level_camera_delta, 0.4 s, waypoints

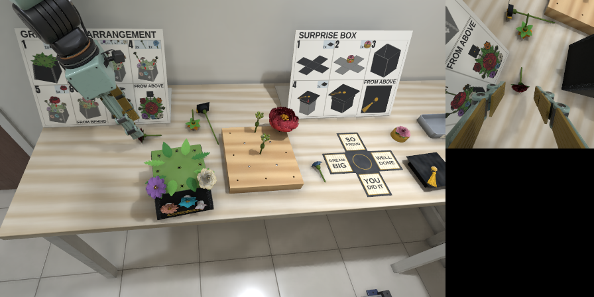R -241 588 533, 28 96 3, 33 -7 -94, 70. Base. Camera 671, 5 80 60, 100 -6 0

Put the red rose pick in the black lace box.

R512544496500497501500 B500500500
